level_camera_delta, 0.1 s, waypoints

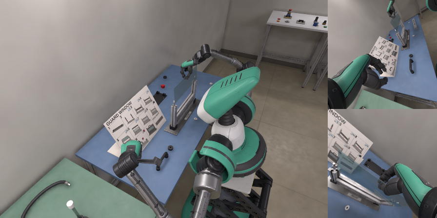R 135 705 1128, 1 100 0, -88 1 48, 0, tips 15 41 124, 22 54 125, 5 53 125, -10 43 56, -22 42 51. L -120 717 523, -1 97 26, 4 26 -96, 16, tips 15 -31 124, 24 -62 125, 6 -62 125, -10 -41 66, -22 -39 60. Base. Camera 1791, -1 65 76, 100 1 0

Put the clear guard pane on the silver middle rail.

R500504500501497506500t504535481i498481491m499483489r500500500l500500500 L500500500t500502500i500500500r500500500l500500500 B500500499
